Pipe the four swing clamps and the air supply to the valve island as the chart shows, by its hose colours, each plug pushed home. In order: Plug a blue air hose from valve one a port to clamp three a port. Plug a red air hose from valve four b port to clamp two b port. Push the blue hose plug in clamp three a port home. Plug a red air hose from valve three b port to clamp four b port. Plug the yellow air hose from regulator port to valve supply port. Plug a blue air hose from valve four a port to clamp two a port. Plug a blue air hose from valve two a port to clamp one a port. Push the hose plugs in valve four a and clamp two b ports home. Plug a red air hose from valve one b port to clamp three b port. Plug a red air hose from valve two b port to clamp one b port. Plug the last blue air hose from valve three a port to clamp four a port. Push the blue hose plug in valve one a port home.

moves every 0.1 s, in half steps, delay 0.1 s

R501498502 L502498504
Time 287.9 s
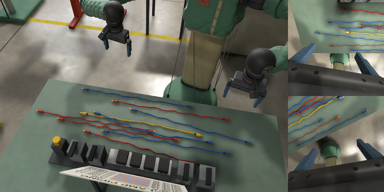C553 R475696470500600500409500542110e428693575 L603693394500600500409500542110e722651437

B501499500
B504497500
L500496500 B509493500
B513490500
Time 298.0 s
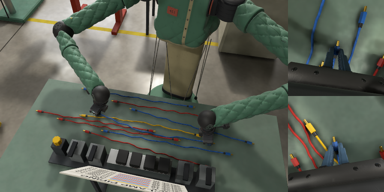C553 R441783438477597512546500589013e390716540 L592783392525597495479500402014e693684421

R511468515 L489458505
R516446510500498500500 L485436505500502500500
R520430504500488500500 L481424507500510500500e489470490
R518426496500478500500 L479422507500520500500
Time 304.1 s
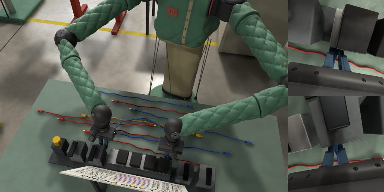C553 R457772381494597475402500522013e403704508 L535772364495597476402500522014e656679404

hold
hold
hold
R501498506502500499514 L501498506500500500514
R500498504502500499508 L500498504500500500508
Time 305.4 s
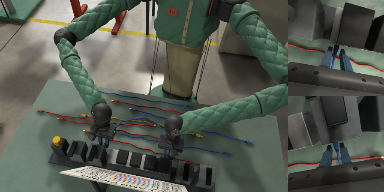C553 R457769382494597475403500524021e402703509 L536768366495597475402500520022e658677405

R499464516498536501500 L519460513501468506500e512490503
R494466520500538500500 L528466509499466507500e518492505
R489470523500538500500 L536472507499466507500e523498507
R483476525500538500500 L542478505501464506500e524504509
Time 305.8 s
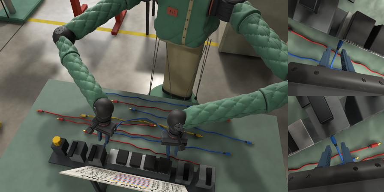C553 R457762386488597477412500547027e401701509 L540761368496597474400495497028e664674407

R479480527500538500500 L543482502499464507500e524506509
R477478526500538500500 L542484500499466507500
R476490529502538499500 L545494501498466505500
R474486525500538500500 L544490500498466505500
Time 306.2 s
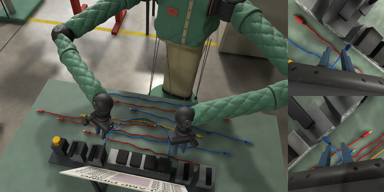C553 R453759390483597481426500567027e400700511 L548759368497596473404490476028e670674409

R473492528500538500500 L545494501496466506500
R473496528500538500500 L544494500496466506500
R471496529500540500500 L546496499495464504500
R473498528500540500500 L546498499495464504500
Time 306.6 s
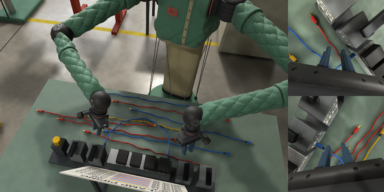C553 R447758396478597487450500586027e397701515 L559758367500596471415485450028e680676413

R472500526500538500500 L544500500495466504500
R472502526500538500500 L545502497494466505500
R471506527500538500500 L545506497494466505500e512508508
R472510526500538500500 L544508500495466504500e510508507
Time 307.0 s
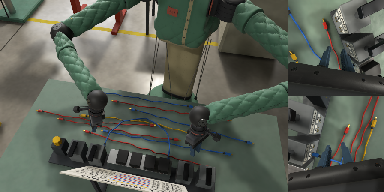C553 R442758401475597493475500597027e396702517 L568759366504595468430480432028e686677416

R474516525500540500500e506522499 L543510498495466503500e509508505
R477520522500540500500 L539516499493466503500e503514503
R482524517500538500500 L534520497493466503500
R484520514500536500500 L530520497495466503500
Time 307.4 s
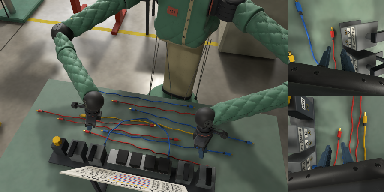C553 R437762405474597500500500600027e396705519 L576761366509594466447476419028e689678418

R492522510500536500500 L520522500494466501500
R496516506500534500500 L510520502494470501500
R499510503500522500500 L502512504496480500500
R499504503500510500500 L501504502498490501500
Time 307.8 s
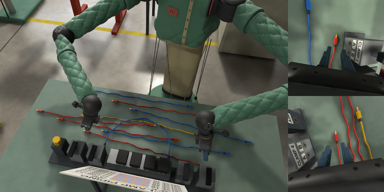C553 R435766406475597506526500597027e397708519 L580766365516592465468471410028e689681418

hold
hold
L500496504
hold
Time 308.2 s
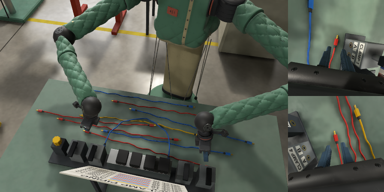C553 R435767406475597508530500595027e397709519 L581767365517592465472471409028e689681418

R499500503500500500503 L499500503499500498495
R495510504 L501508497
R491524504 L504522494
R485544507500500500495 L507540486
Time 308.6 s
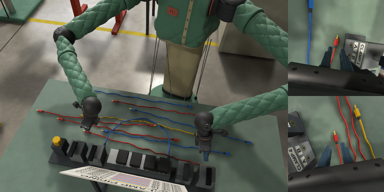C553 R435769406475597508530500595030e397710519 L581769364518592465472471409023e688682418

R484560508 L509554481498502501500
R485560509 L509552481e481522491
R488548508 L509544485e481518491
R492526506 L505522491500500500500e481514491
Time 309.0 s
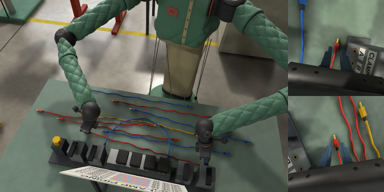C553 R432779407475597508530500595026e398713520 L583779361517592464471470409023e687686418

R495512504 L504512498e483512492
R497502503 Le486510493
hold
R498500501500500500475 L502504499500500500478
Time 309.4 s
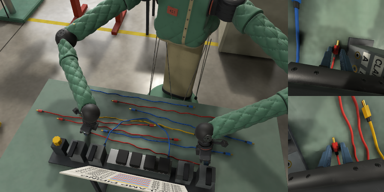C553 R431783408475597508530500595025e398715521 L583781359517592465471470409022e686686417

hold
hold
hold
hold
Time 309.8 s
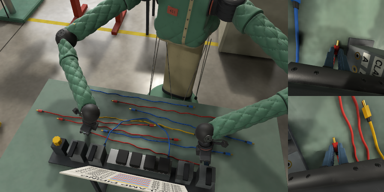C553 R431783408475597508530500595012e398715521 L583782359517592465471471409012e686687417

hold
L501498506504500498500
L502492514510500498500
L504490522518498496500
L504490529523498494500
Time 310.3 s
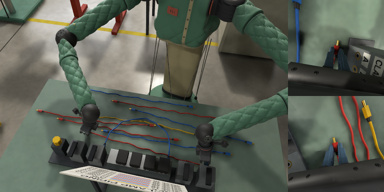C553 R431783408475597508530500595012e398715521 L583782360518593468471473408012e686686417

L504494531527498492500
L503496530529498491500
L501498522523498494500
L500500513516498497515
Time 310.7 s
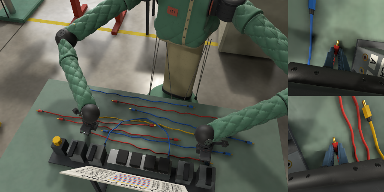C553 R431783408475597508530500595012e398715521 L585781365523596485471492405012e684686416

L502500508508498498508
L500498504504500498500
hold
hold
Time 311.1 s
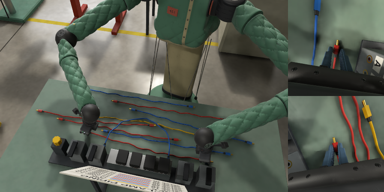C553 R431783408475597508530500595012e398714521 L585782367525597493472500404020e683686415

L499502503
L501506502
L501506502
L499502503
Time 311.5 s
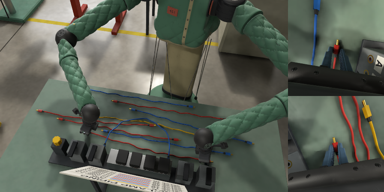C553 R431783408475597508530500595012e398714521 L585783367525597493472500404020e682687415

hold
L499500503500500500480
Le485498491
hold
hold
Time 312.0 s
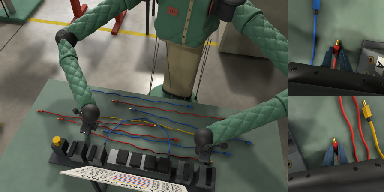C553 R431783408475597508530500595012e398715521 L585783367525597493472500404012e682686415

hold
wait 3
R501492502 L498494505
R504482500 L494484507
R511456499 L490460507
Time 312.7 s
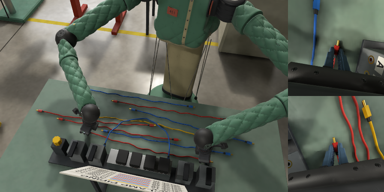C553 R431783408475597508530500595012e398715521 L584783367525597493472500404012e682686415

R517432499500498500500 L485438507500502500500
R521416497500488500500 L482426508500510500500
R522414496500478500500 L480422509500520500500
R527414496500468500500 L478422510500530500500
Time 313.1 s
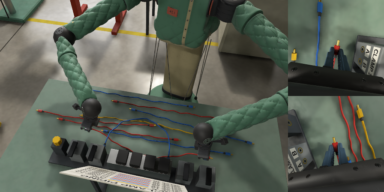C553 R434769407474596506525500597012e397710520 L582771368524597492468500405012e683682415

R531418496500462500500 L476424511500534500500
R540420497499460498500 L476424515500536500500
R546424499501460497500 L475426518500536500500e490468493
R551430501502460499500 L473430523500534500500
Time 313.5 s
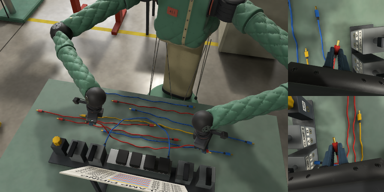C553 R443751405474597499495500600012e396700517 L577755371521597485443500418012e684675415

R559432499500460500500 L472428526500536500500
R564440501500460500500 L470432531500536500500
R569444501499460498500 L470434536500536500500
R571452500501462497500 L467440539500534500500
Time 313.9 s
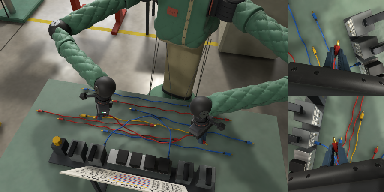C553 R456739405475596491467500594012e397694513 L571741376517597480424500435012e684669415

R574460499500462500500 L461448540502534499500
R576476489500460500500 L454478530502536499500
R574500479500460500500 L450512512500536500500
R563528469499460498500 L458542495500534500500e465516481
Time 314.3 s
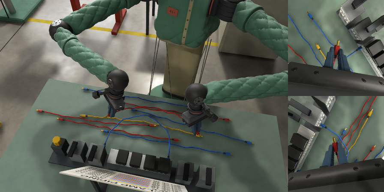C553 R471734402479597485442500582012e401692506 L562736382512597477410500456012e680667413

R549548462499460498500e534530464 L467558482500534500500e468520484
R533562461499460498500 L477566475500536500500
R520572462500460500500 L482566475498536501500
R512570464498460501500 L484562474499536503500
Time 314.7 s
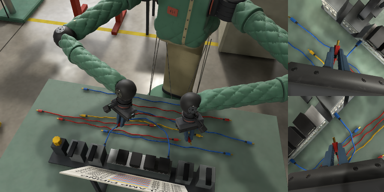C553 R479747394484597480421500562012e406697501 L557750376506597475402501480012e676672411

R508572465499460498500 L486564475500536500500
R504572465499460498500 L488564475500534500500
R502568466497462499500 L486562475498534501500
R504564470498462501500 L487556477498534501500
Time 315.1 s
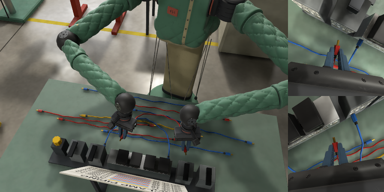C553 R481760387490597477408500540012e408701500 L555762371500597475400500501012e675676411

R504554476498464501500 L489546481500532500500e479520492
R502536481499476498500 L493532485500520500500e479514492
R499524489499490498500 L495520494500510500500e481514493
R500514496 L497512499e481514493
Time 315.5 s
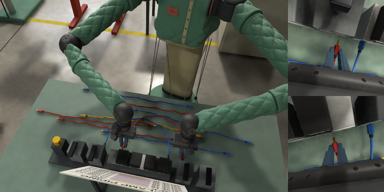C553 R481772381495597475402501520012e411706499 L553772367495597475402501520012e673680410

R500504500 L497502499e484510494
R501500502 Le484508494
hold
hold
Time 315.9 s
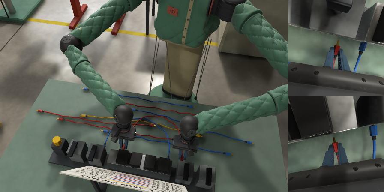C553 R482773381495597475402500520012e412707498 L552773367495597475402500521012e672681410

hold
R498494496 L497494497
R496494491 L494494492
R495494489 L495496489
R497498493 L496496491
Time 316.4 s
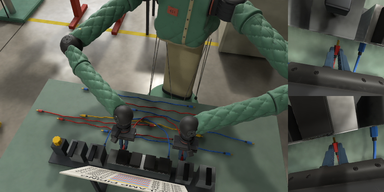C553 R481772379495597475402500520012e412706497 L552772365495597475402500521012e671681410

R499496494 L497496495
R498496496 L498496496
hold
hold
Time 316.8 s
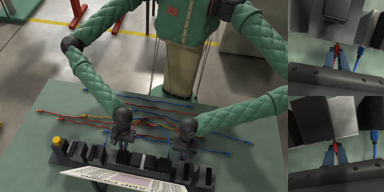C553 R481773378495597475402500520012e413706497 L552772364495597475402501521012e671681409

R498496501
hold
hold
R497496495 L497496495
R496496486 L494496487
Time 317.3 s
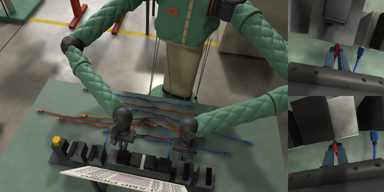C553 R481773377495597475402500520012e413706496 L552772363495597475402501521012e671681409

R494496483 L494496483
R495496485498500501500 L494496483
R496496486
hold
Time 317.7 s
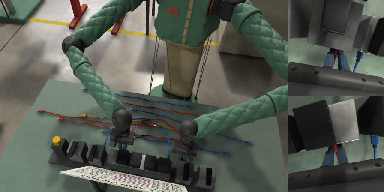C553 R480772375495597476402500520012e415706495 L551772361496597476402501521012e670681409

R498496501 L498496501
R501496506 L499496507
R500496509 L500496509
hold
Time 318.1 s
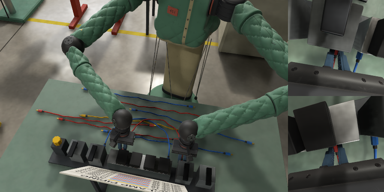C553 R480773375495597475402500520012e414706495 L551772361495597475402501520012e670681409

hold
R501496506500500500514
R500496504500500500509
hold
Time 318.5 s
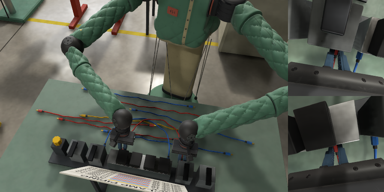C553 R480773375495597474402500520022e414706496 L551772361495597475402500520012e670681409

hold
R501490506
R499480512
R491462518
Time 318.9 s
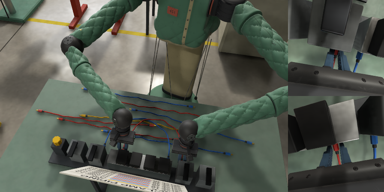C553 R481772376495597474402500520021e414706496 L551772361495597475402501520012e670681409

R476450524500500500504
R454456525
R436472523e475498527
R423490520502500499497 Le487506495
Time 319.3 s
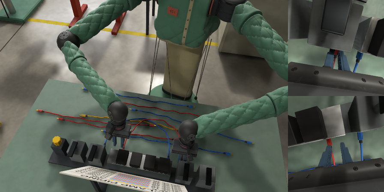C553 R472764380495597474402500520025e407701502 L551772361495597475402500520012e670681409

R422502516
R434518509500500500500
R446532503
R469534495
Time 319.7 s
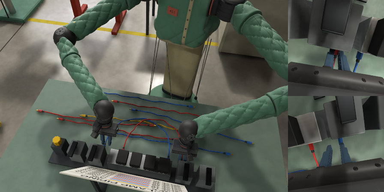C553 R459767382495597475402500520022e402702508 L551772361495597475402501520012e670681409

R486530493
R498520496
R498508501
R499500503
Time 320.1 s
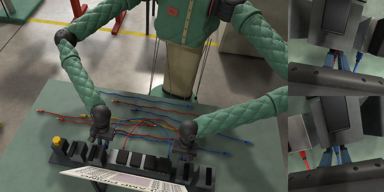C553 R457772380495597475402500520022e403704508 L551772361495597475402500520012e670681409

R499498503
R501496502500500500478
R501496502
hold
hold
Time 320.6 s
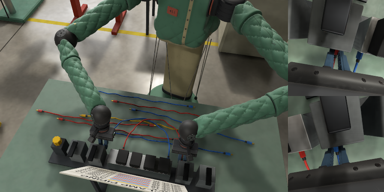C553 R457772380495597475402500520014e403704508 L551772361495597475402500520012e670681409

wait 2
R499496498
R497496495
R496496491
R495498489
R496498491
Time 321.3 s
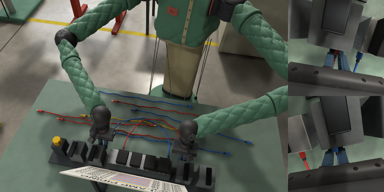C553 R457772380495597476402500520013e404704507 L551772361495597475402500520012e670681409

R497498493
R497498499
R499498507
hold
